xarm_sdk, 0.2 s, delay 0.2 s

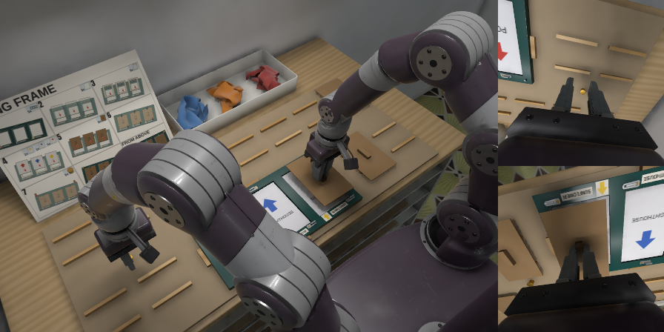R 385 -136 69, 2 3 -100, -1 100 3, 13. L 412 344 111, -1 -1 -100, -2 100 -1, 30. Base. Camera -20 348 849, 53 -35 -78, -57 -82 -2
right.set_servo_cartesian([384.8, -135.6, 68.9, 178.3, 1.4, -179.5])
right.set_gripper_position(117)
left.set_servo_cartesian([412.3, 343.8, 111.4, -179.7, -0.5, -178.8])
left.set_gripper_position(267)
base.move(0.0, 0.0, 0.0)

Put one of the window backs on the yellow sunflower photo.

right.set_servo_cartesian([384.6, -120.7, 58.8, 177.5, 1.5, -179.6])
right.set_gripper_position(4)
left.set_servo_cartesian([412.6, 343.5, 111.4, -179.7, -0.5, -178.8])
